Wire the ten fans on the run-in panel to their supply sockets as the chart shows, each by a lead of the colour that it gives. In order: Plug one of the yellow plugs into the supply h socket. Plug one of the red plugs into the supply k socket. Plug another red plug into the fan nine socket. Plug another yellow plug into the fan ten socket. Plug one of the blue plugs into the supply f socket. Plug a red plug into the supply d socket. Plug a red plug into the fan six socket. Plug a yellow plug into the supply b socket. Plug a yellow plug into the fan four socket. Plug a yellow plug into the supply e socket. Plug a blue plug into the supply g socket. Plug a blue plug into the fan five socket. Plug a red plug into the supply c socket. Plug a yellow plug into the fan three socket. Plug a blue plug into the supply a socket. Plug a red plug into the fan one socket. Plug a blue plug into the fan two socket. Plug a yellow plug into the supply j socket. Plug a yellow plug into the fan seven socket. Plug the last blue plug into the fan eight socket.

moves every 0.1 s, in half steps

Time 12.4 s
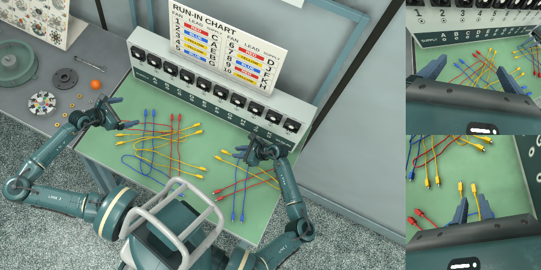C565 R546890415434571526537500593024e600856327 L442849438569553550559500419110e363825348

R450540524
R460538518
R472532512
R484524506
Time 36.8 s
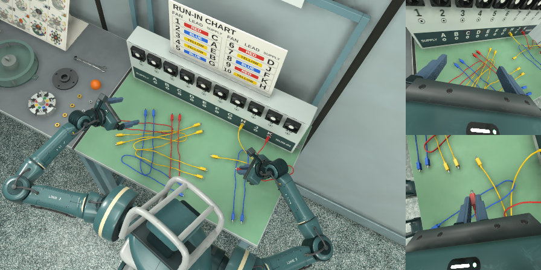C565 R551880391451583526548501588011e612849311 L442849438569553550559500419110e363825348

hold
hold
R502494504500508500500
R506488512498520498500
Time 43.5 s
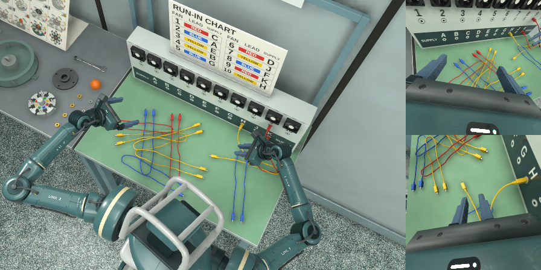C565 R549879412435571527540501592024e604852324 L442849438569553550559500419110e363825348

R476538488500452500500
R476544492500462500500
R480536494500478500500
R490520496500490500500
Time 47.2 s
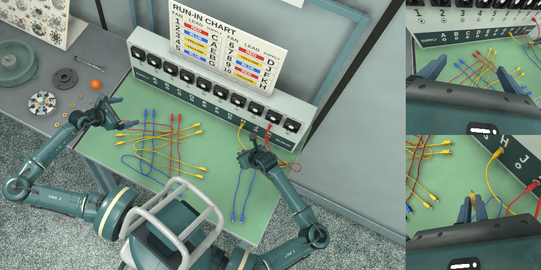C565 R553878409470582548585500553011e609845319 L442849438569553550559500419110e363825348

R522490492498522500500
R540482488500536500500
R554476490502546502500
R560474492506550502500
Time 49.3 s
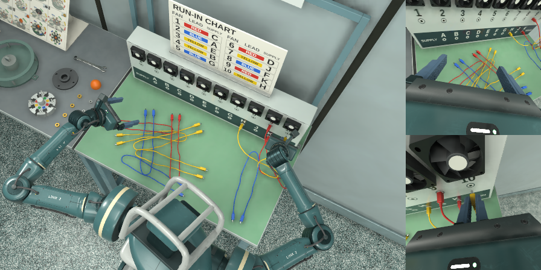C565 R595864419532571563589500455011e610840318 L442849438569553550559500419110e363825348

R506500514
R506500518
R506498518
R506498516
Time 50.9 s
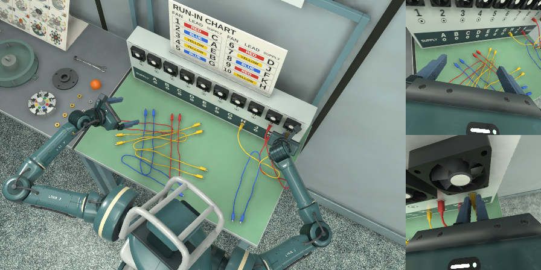C565 R598864424531571563589501455017e609840321 L442849438569553550559500419110e363825348

hold
hold
R496494494
R492486486
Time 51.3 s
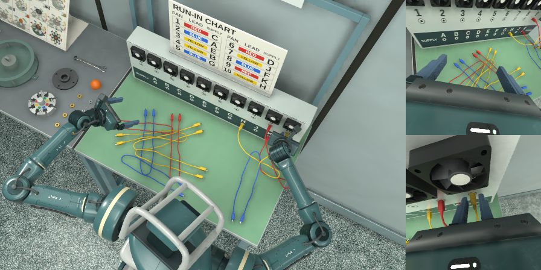C565 R597864423531571563589501455024e609840320 L442849438569553550559500419110e363825348

R482480476500492500500
R468478466500478500500
R464480462500464500500
R464490468500454500500
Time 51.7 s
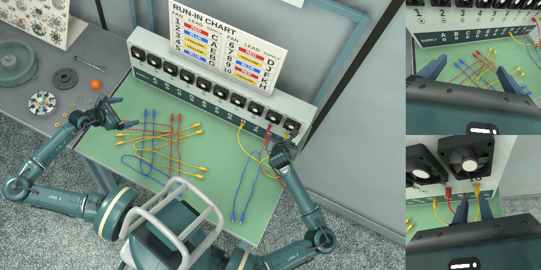C565 R592859416522571567595501469024e612839314 L442849438569553550559500419110e363825348

R466498472500446500500
R466502474500444500500
R466506472500444500500
R466506472500444502500
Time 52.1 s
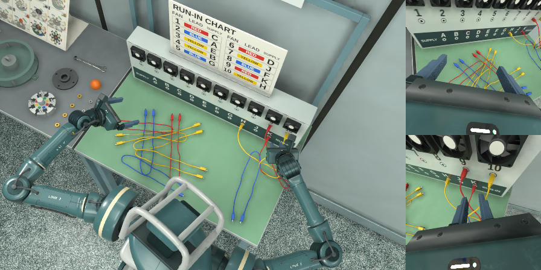C565 R584860410494571570600500509024e616840304 L442849438569553550559500419110e363825348

R466506472500444502500
R468506472500444500500
R468508472500444500500
R468512470500444500500
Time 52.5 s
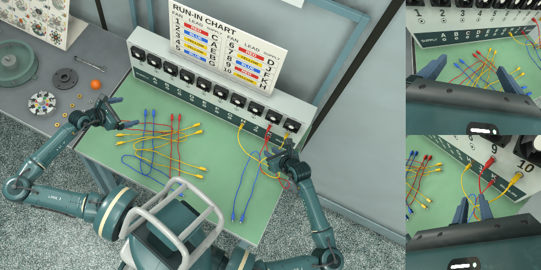C565 R577861404465571562588501548024e617842300 L442849438569553550559500419110e363825348

R468514468500444500500
R468516468500444500500
R470514470500444500500
R470516470500444498500
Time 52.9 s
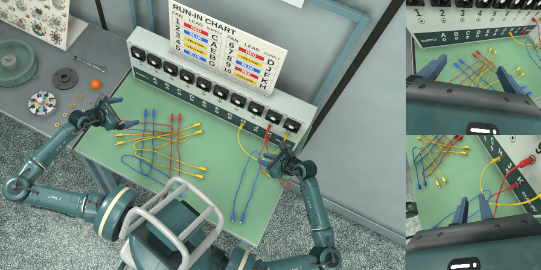C565 R570864397443571543561501579024e616845302 L442849438569553550559500419110e363825348

R472516468500444498500
R472516468500444500500
R474516468500444500500
R476516468500444500500
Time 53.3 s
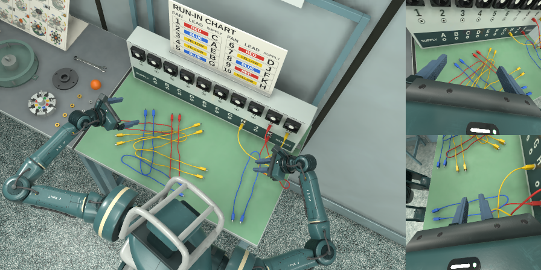C565 R564867390431571516523500597024e613847309 L442849438569553550559500419110e363825348

R476518468498444500500e484498540
R476518468498446500500
R478518468500446498500
R478518466500444500500
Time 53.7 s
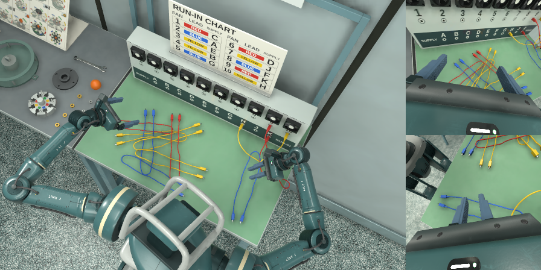C565 R559871383431571487483501598024e609848317 L442849438569553550559500419110e363825348

R478518468500444500500
R480516468500444500500e480490538
R482516470500446498500e484476534
R484518470500446498500e484466536
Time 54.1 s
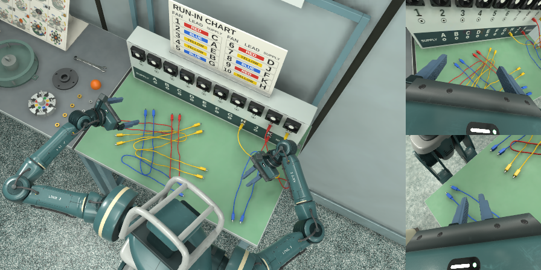C565 R555875376442571460444501583024e605846326 L442849438569553550559500419110e363825348

R486520470500444500500e482468534
R488520472500444500500e480466534
R488520472500446500500e478470534
R488520472500446500500e476470534
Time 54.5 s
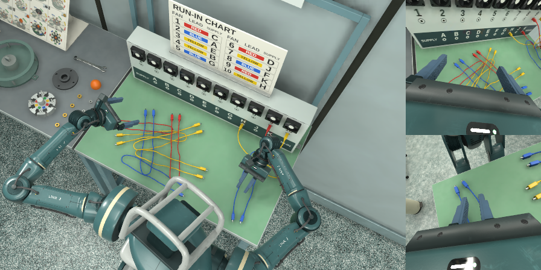C565 R552879370463571440415501553024e601839333 L442849438569553550559500419110e363825348

R488526472500452500500e480472526
R488534474500462500500e482480522
R492530480500476500500e490488512
R496514490e498496502
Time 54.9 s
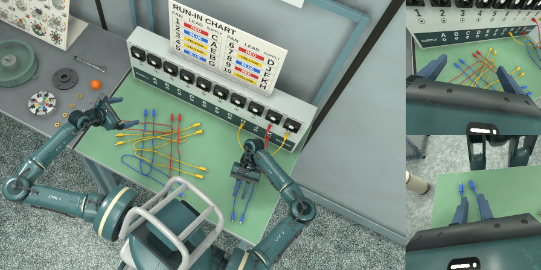C565 R550885364481571432404501527024e597834337 L442849438569553550559500419110e363825348

hold
hold
hold
R494516476502498500505e510492490
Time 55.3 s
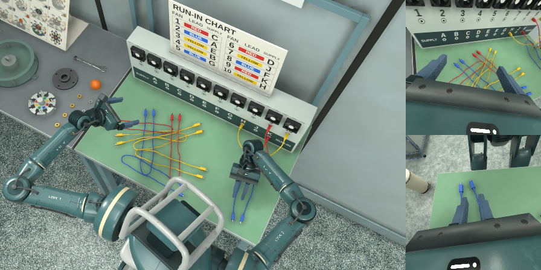C565 R550886364482571432404501527024e597834337 L442849438569553550559500419110e363825348

R488532450e518488482
R486542440502498500500
R488544446502498500497
R490542458
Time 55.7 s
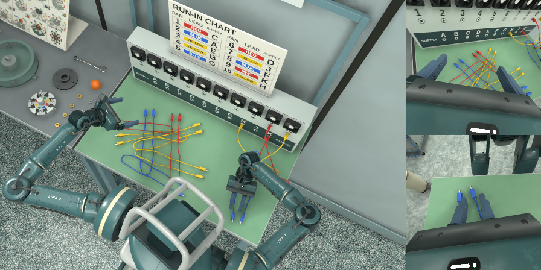C565 R547894353483572433403500525026e601835333 L442849438569553550559500419110e363825348

R494534472500498500500
R496524482
R498514488500500500474
hold
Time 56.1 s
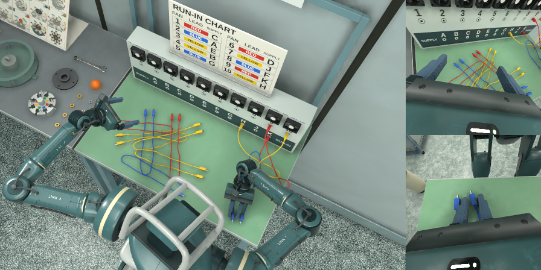C565 R546899348484572433403500524017e602838331 L442849438569553550559500419110e363825348

hold
hold
R500502500
R498492506
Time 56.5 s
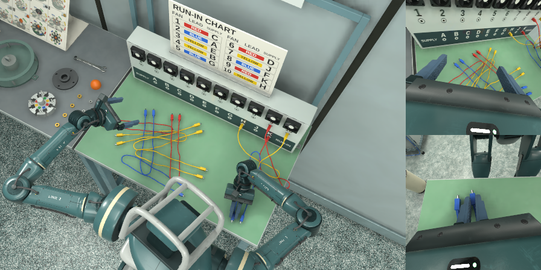C565 R546899348484572433403501524011e602838331 L442849438569553550559500419110e363825348

R496480516500504500500
R490468534502520500500
R484466548504536500500
R480474552508546502500
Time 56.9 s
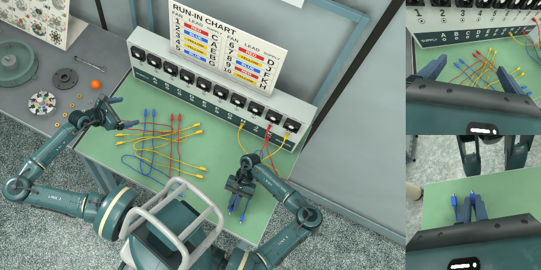C565 R544893356472573438409500541011e602836331 L442849438569553550559500419110e363825348

R478482548510550504500e516488480
R478486550512552502500
R480488552514552500500
R480488554516552500500
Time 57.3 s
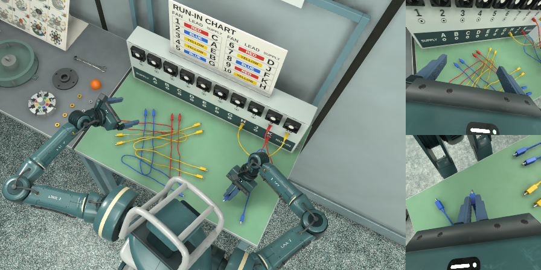C565 R539890367451578460431494572011e605834327 L442849438569553550559500419110e363825348

R482490554516552500500
R482492552514552498500
R484494552514550496500
R488496544512542496500
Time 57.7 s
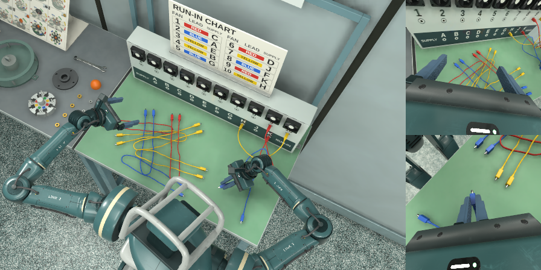C565 R535888378443582489462486591011e608832323 L442849438569553550559500419110e363825348

R492498532508532498500
R496500516504516500500e502490498
R498500506
R500500500500500500500
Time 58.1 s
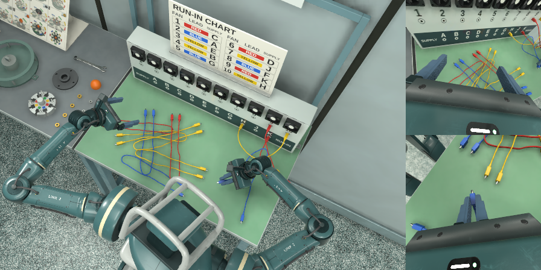C565 R534888381443582497471484594011e609830322 L442849438569553550559500419110e363825348

R500500500
R500500502500502498500
R498498512502510498500
R494496524504520498500
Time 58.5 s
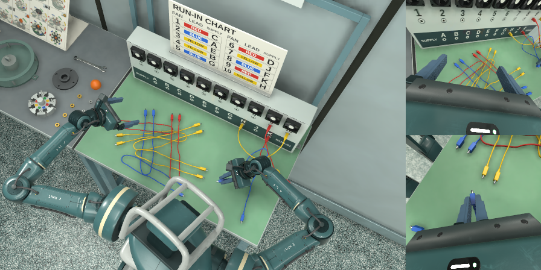C565 R534888382444583499475484595011e609830323 L442849438569553550559500419110e363825348

R492496538506534496500
R488496550506546494500
R488498556506552494500
R488498558504554496500
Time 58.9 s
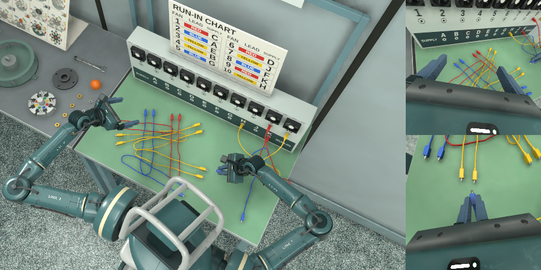C565 R531888394451584522509480598011e607826325 L442849438569553550559500419110e363825348

R490498556502554498500
R492498556500554498500e470462534
R492498554498554500500e466462536
R490498552496554504500e464470536
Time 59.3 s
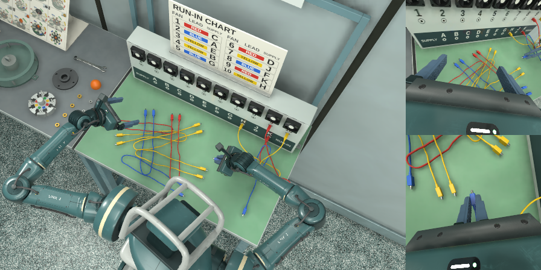C565 R530887405462585537541480589011e601818332 L442849438569553550559500419110e363824348

R488498550496554508500e462478536
R488496550496554510500
R490496550498552512500
R490498550498552514500
